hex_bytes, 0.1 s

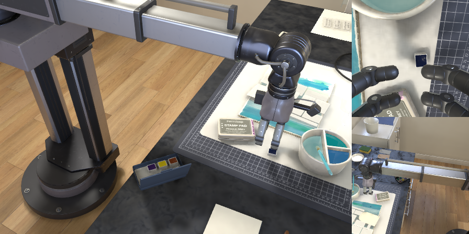R 226 608 577, 0 100 0, -40 0 -92, 24, tips 18 -20 131, 18 20 131, -18 20 131, -18 -20 131. Camera 650, -1 68 73, 100 2 0

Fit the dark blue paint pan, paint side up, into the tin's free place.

80280B800800800800CE8800800800800800800800800800800800800
